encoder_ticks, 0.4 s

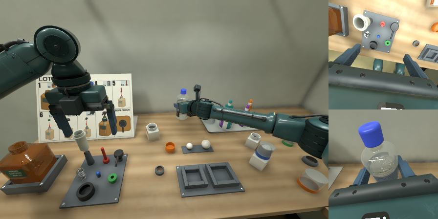R joints 85 37 -94 83 20 -34 -106, 717 -155 146, 92 22 -34, 23 -97 1, 63. L joints 95 40 -66 106 102 -115 70, 410 166 239, 0 0 -100, 0 -100 0, 110. Torso joints 268. Base. Head -5 30. Camera 120 -8 464, 86 -8 -50, -9 -100 0
3010,2472,976,2996,2281,1658,842,63,3131,2499,1299,3253,3213,739,2844,110,268,0,0,2048,1991,2389

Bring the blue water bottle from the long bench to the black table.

3103,2525,952,3090,2402,1653,770,53,3131,2499,1299,3255,3213,739,2845,110,268,0,0,2048,1991,2389
